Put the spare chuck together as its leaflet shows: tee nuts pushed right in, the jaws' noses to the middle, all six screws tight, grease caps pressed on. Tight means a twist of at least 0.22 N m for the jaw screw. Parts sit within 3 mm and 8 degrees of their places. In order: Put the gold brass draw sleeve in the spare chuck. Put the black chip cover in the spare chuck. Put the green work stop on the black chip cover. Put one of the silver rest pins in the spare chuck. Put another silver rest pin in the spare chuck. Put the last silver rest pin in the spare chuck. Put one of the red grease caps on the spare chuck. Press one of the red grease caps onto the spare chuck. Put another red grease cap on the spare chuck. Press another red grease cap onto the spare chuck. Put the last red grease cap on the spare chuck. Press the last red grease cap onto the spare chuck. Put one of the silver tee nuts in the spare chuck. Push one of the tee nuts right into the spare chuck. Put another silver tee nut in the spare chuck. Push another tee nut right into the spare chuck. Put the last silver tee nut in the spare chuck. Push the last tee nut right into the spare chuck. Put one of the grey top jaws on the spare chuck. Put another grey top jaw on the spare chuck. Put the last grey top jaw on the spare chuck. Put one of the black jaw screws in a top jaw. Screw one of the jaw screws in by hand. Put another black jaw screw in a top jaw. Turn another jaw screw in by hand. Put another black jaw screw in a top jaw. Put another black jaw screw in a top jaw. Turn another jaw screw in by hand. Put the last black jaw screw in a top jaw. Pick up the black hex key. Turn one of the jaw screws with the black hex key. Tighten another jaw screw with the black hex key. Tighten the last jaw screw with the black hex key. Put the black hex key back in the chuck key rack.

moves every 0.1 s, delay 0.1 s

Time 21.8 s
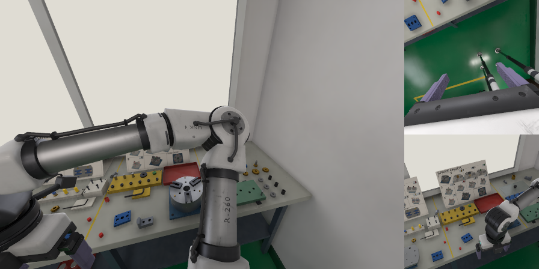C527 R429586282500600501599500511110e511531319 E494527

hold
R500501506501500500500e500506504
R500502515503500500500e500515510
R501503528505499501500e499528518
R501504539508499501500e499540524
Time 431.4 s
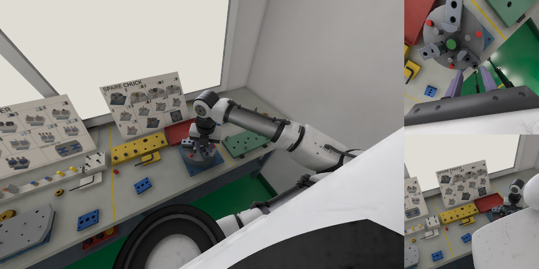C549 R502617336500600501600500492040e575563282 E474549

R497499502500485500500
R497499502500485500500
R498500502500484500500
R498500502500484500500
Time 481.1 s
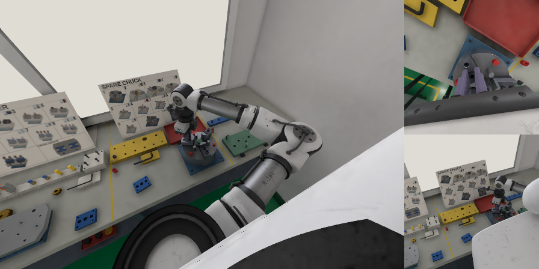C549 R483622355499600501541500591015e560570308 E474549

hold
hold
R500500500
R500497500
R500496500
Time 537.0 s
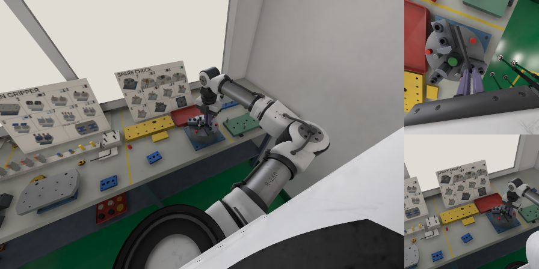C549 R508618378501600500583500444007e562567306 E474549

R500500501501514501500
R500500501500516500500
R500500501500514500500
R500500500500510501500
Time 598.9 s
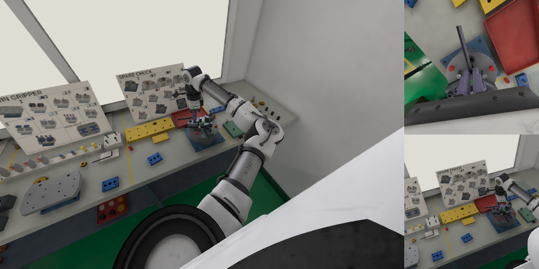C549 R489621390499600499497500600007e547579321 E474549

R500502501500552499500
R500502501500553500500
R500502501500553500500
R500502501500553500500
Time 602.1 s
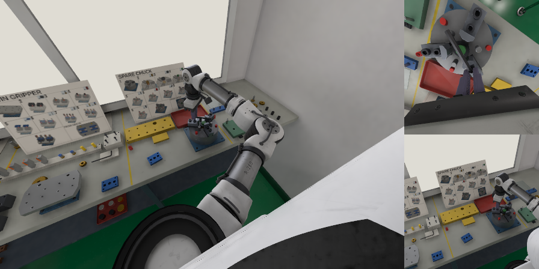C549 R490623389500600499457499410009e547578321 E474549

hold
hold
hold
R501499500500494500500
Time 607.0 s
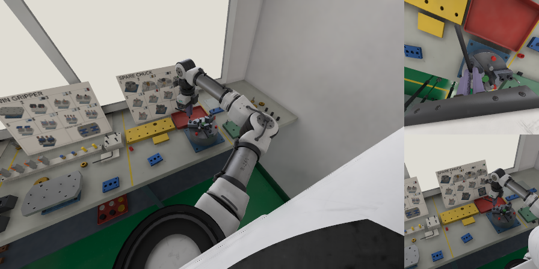C549 R483615390499600500534500594007e543574324 E474549

R500500500500448500500e500499500
R500500500500448500500
R500500500500448500500e501498499
R500500500500448500500
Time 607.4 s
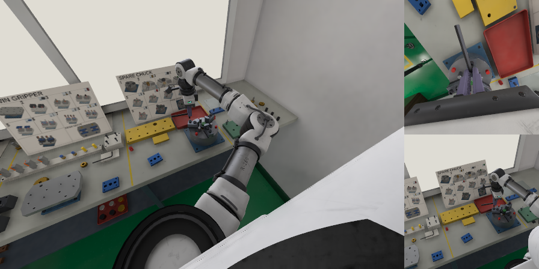C549 R483615390499600499460501592007e543574324 E474549

R500500500500448500500
R500500500500448501500e501499499
R500500500500450500500
R500499500501459500500
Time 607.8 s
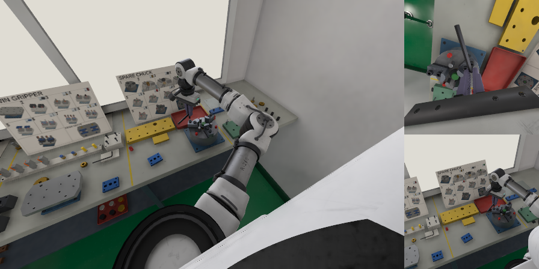C549 R484615390500600499408500539007e543573324 E474549

R500499500500470500500
R500500500500483500500
R500500500
hold
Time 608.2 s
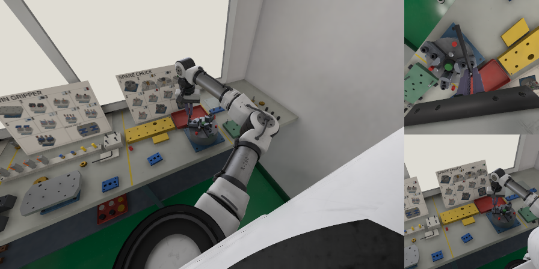C549 R484614389500600499400500503007e543574324 E474549

hold
R500506501500492500500
R500509501500484500500
R499511501500481500500
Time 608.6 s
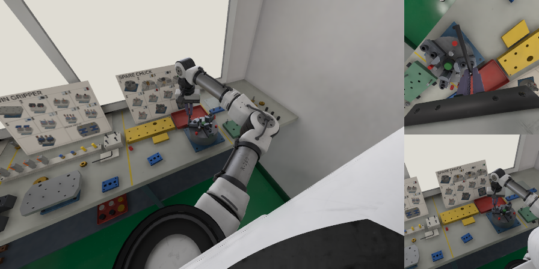C549 R484616390500600499400500492007e543575324 E474549

R499509501500482500500
R500507500500489500500
R500504500
R500503500500505500500
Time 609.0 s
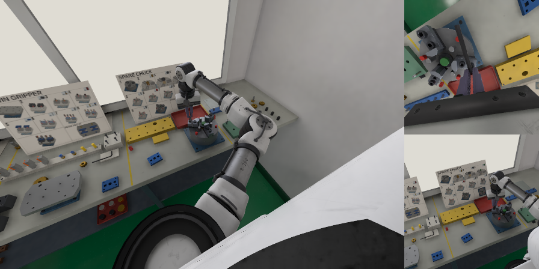C549 R484619390500600500403500475007e543577324 E474549

R501503500500512500500
R501504500500515500500
R500504500499515500500
R500504500499511500500
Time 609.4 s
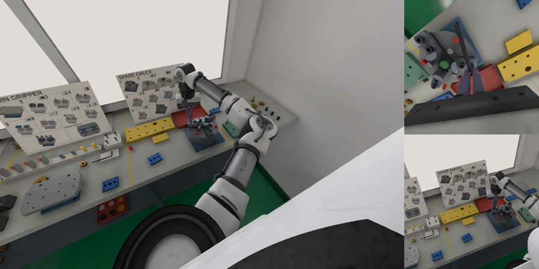C549 R484619390500600500400500490007e543578324 E474549

hold
hold
hold
hold
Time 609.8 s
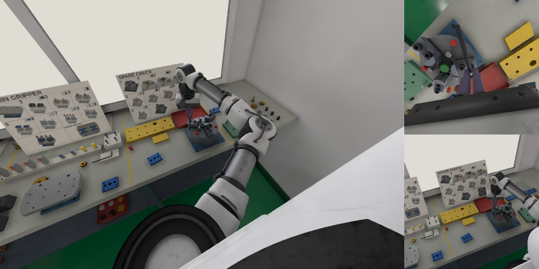C549 R484620390500600499400500497007e543578324 E474549

hold
R500498500
hold
hold
hold
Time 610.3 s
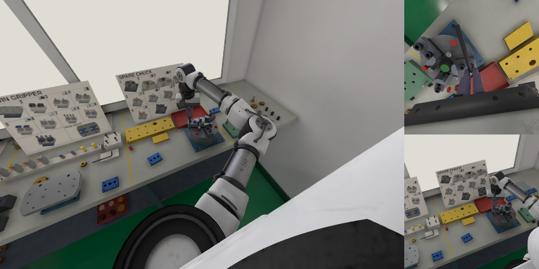C549 R484619390500600499400500497007e542578324 E474549

R500501499
R500502499
R500502499
hold
R500501499
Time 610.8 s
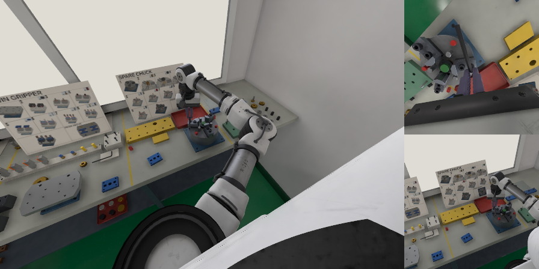C549 R484620390500600500400500497007e543578324 E474549

hold
R500501499500501500500
R500500499499510500500
R500500499499522500500
R500500499499535500500
R500500499500545500500
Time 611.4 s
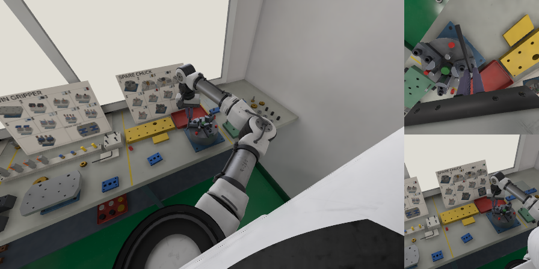C549 R484620390500600499404500526007e543579324 E474549

R500500499500550500500
R499500499499552500500
R499500499499552500500
R499500499500551500500
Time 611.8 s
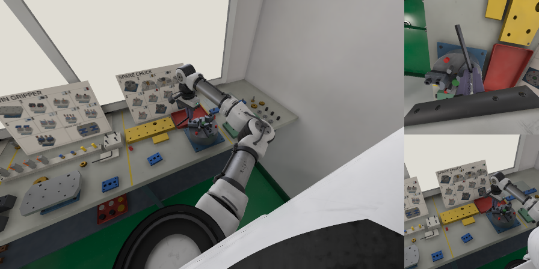C549 R483620390500600499439500579007e542582324 E474549

R499500500500551501500
R499500500500551501500
R498500500500551501500
R498500501500552500500
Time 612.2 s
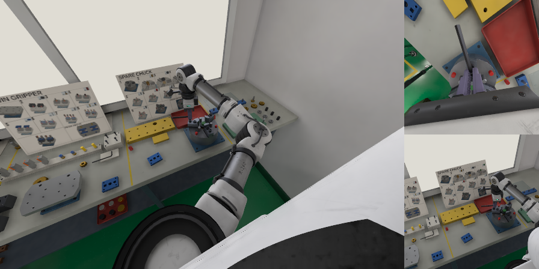C549 R483620390500600500518500598007e541585324 E474549

R498500501500552501500
R499500501501550501500
R499500501501541501500
R499500501501530500500
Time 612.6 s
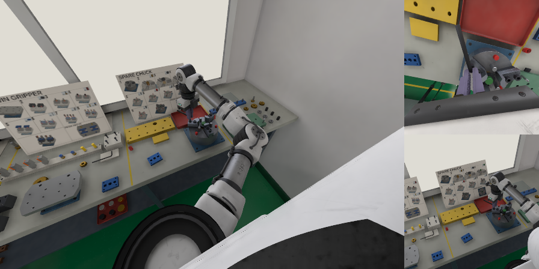C549 R484620390500600500573500568007e540589325 E474549

R499500502501516500500
hold
hold
R499500502501510501500e504491499
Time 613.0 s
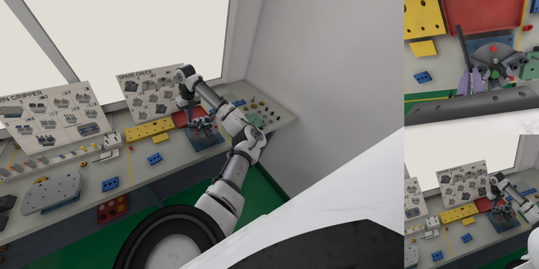C549 R484620390500600500585500552007e539590325 E474549

R499499502501522501500e508480498
R499499502501536500500
R499500502501545500500
R500500502501550500500
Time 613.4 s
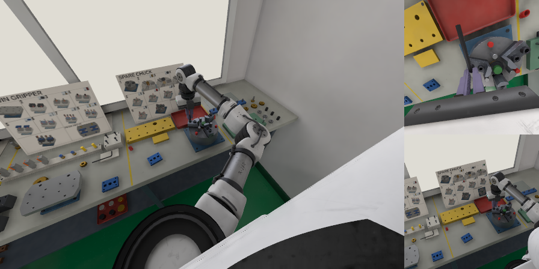C549 R484620390500600500600500508007e541586325 E474549

R500500502501552500500
R500500502501552500500
R500500502501552500500
R500500502501551500500
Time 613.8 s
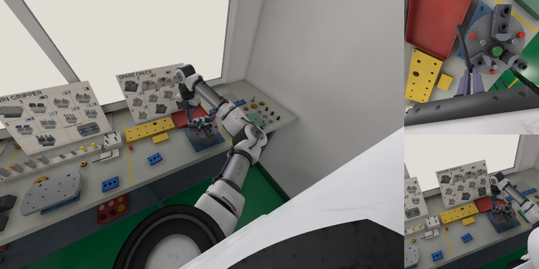C549 R484620390500600500584500446007e539590325 E474549

R501500501501551500500
R501500501501552500500
R501500501501552500500
R501500501500552499500
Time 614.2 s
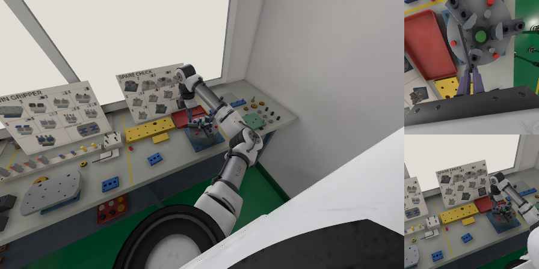C549 R484620390500600500524500403007e537595325 E474549

R501500501500550499500e517458497
R501500501500541500500
R502499500501530501500
R501501500500516500500
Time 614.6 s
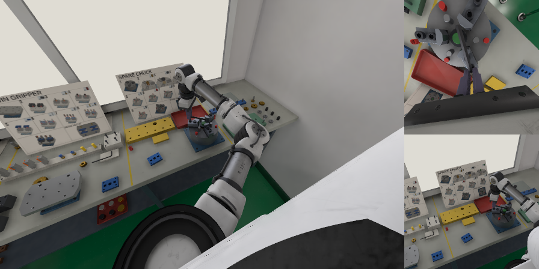C549 R484620390500600500457500410007e541586325 E474549

hold
hold
R500501500500497500500
R500500500500495500500e502492499
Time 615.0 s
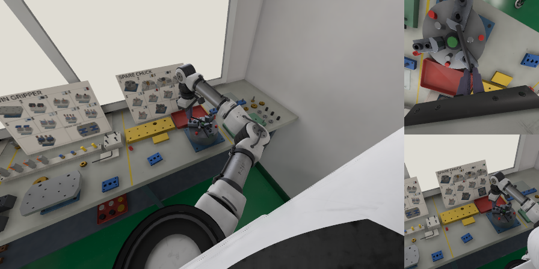C549 R484620390500600500453500412007e541586325 E474549

R500498500
R500495500e503486500
R500495500
R500494500e502487499
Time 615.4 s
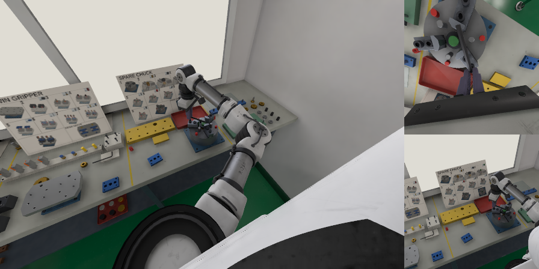C549 R484618390500600500457500410007e542580324 E474549

hold
R500499499
R500502499500499500500
hold
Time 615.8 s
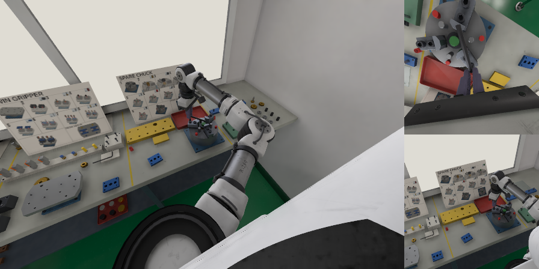C549 R484619390500600500457500410007e542580324 E474549

R500499500
hold
hold
R500498501500490500500e501487500
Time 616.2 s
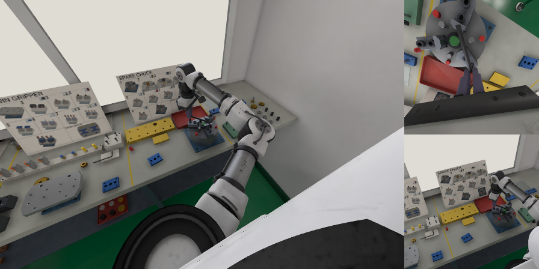C549 R484619390500600500457500410007e542580324 E474549

R500498500500478500500e502483499
R500498500500464500500
R500500500500455500500e500498500
R500500501500450500500
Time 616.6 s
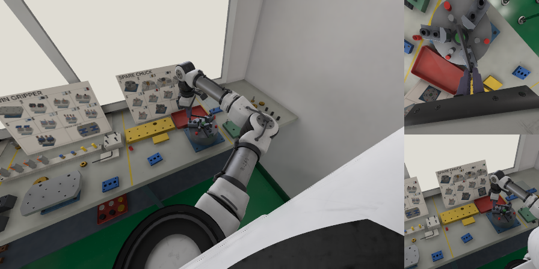C549 R484617390501600500494500400007e543575324 E474549

R500500500500449500500e500498500
R500500500500449500500
R500499500500449500500
R500500500500449500500e501499500
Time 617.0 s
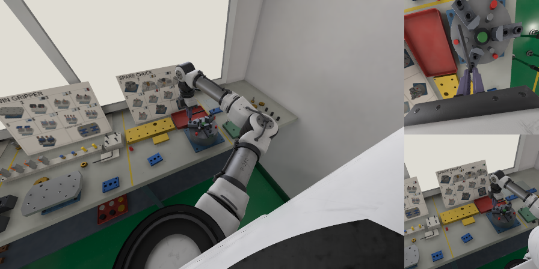C549 R484618391500600501563500422007e543576324 E474549

R500500500500448500500
R500500500500448500500e501497499
R500500500500449500500
R501499500500449500500
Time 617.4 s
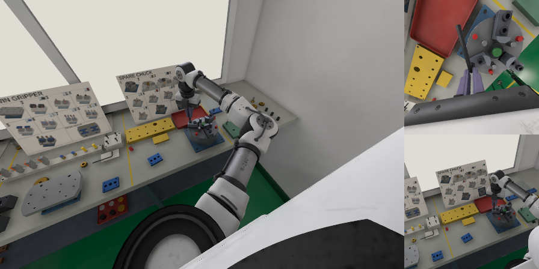C549 R483618391500600501599500486007e543575324 E474549

R500500500500449500500e500499500
R500500500500449500500
R500500500500448500500
R500500500500448500500e501499499
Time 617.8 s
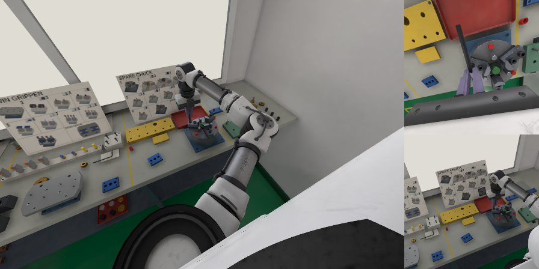C549 R483618391499600500582501557007e543576324 E474549

R500500500501449500500
R500499500501449500500
R500500500500449500500e500499500
R500500500500448500500
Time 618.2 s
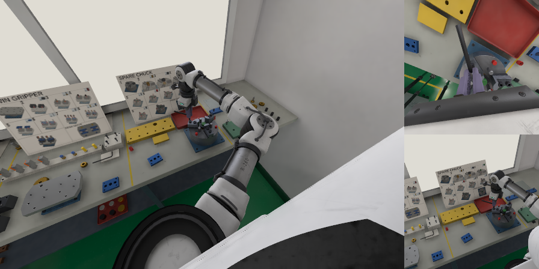C549 R483618390499600500512500599007e543575324 E474549

R500500500500448500500e500498500
R500500500500449500500
R500500500500449500500e500498500
R500500500500449500500
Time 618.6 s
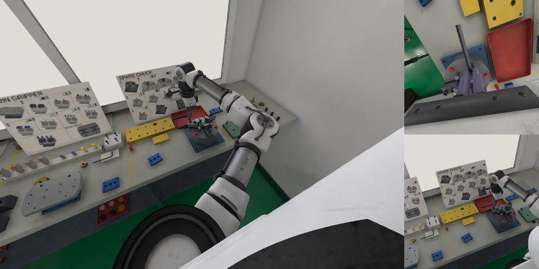C549 R483618390499600499449500586007e543575324 E474549

R500500500500449500500
R500500500500448500500e501500500
R500500500500450500500
R500500500500459500500
